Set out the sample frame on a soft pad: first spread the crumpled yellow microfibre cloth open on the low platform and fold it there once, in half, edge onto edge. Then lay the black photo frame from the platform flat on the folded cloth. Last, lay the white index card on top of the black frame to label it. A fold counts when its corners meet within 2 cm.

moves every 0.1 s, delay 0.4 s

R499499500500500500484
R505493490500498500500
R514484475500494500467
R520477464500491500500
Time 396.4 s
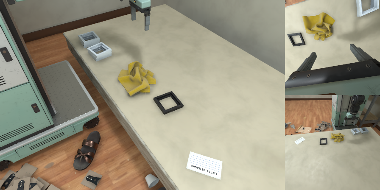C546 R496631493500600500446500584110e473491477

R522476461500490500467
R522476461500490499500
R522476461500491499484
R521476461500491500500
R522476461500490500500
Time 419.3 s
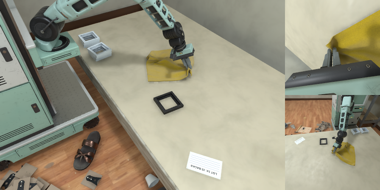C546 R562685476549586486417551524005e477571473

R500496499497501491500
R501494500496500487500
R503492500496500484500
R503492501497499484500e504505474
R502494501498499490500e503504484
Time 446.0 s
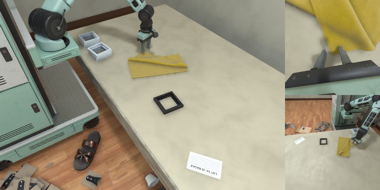C546 R504695530500600500437500422041e444577541

R495501495501500499490
R494501494
R495501495500500500500
R496501497
hold
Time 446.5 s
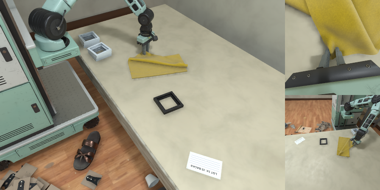C546 R503698529500600500437500422011e445577541

R498501499
R498501499500500500495
R498501499500500500495
R499501500500500500495
hold
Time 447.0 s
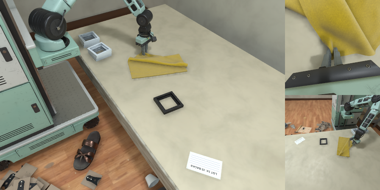C546 R501698527500600500437500422010e445576540

hold
hold
R499501500
R499501500500500500490
hold
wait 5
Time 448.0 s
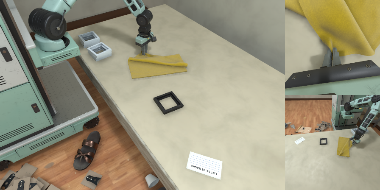C546 R501698527500600500437500422006e445576540

R498482495502497499500
R496462490503494498500
R495452482505491496500
R493456477507488496500
R491463470510484495500
R490470466511481494500
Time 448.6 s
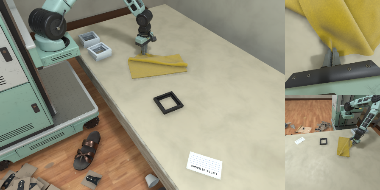C546 R501690525502600502441503420005e443569537

R489477461513478494500
R488485459515477495500
R488494458516476496500
R488502459516476497500
R489512460515477499500
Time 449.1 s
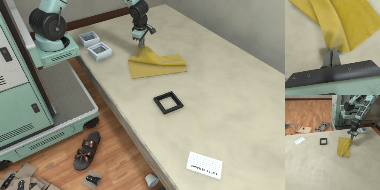C546 R496673509508597521467523408005e443547512

R489521461514478500500
R490529465513481501500
R491531471511484501500
R494521482507490501500
R498508493
